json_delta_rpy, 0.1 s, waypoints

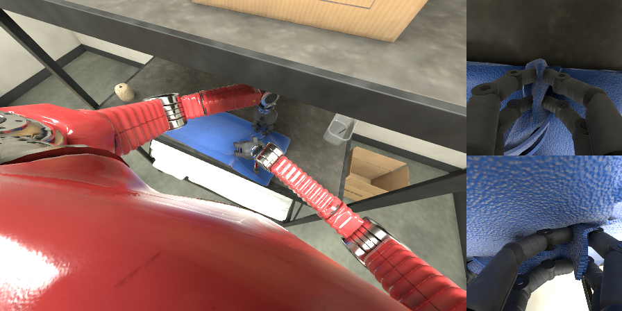R 427 131 883, 45 48 -75, -63 77 12, 0, tips 19 22 132, 18 35 146, -18 33 147, -18 25 128. L 544 83 896, 11 -10 -99, 0 -99 10, 1, tips 18 5 146, 18 -13 145, -18 -16 145, -18 3 146. Head 25 63. Camera 69 27 1515, 41 19 -89, 42 -91 0

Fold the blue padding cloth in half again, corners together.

{"right": {"position": {"x": 1.6, "y": -7.8, "z": -13.2}, "rotation": {"roll": -2.1, "pitch": -0.7, "yaw": 0.7}, "thumb": {"thumb_x": -0.8, "thumb_y": 2.5, "thumb_z": -1.3}, "index": {"index_x": 0.0, "index_y": -37.4, "index_z": -13.4}, "middle": {"middle_x": 0.0, "middle_y": -35.7, "middle_z": -14.6}, "ring": {"ring_x": 0.0, "ring_y": 8.7, "ring_z": -6.0}}, "left": {"position": {"x": 0.5, "y": -0.2, "z": -2.6}, "rotation": {"roll": -0.4, "pitch": -0.5, "yaw": 0.7}, "grip": 0.00, "thumb": {"thumb_x": 0.1, "thumb_y": -29.3, "thumb_z": -20.4}, "index": {"index_x": 0.0, "index_y": 40.7, "index_z": -26.8}, "middle": {"middle_x": 0.0, "middle_y": 40.6, "middle_z": -26.3}, "ring": {"ring_x": 0.0, "ring_y": -38.5, "ring_z": -31.4}}, "head": {"pan": 0.7, "tilt": 0.1}}
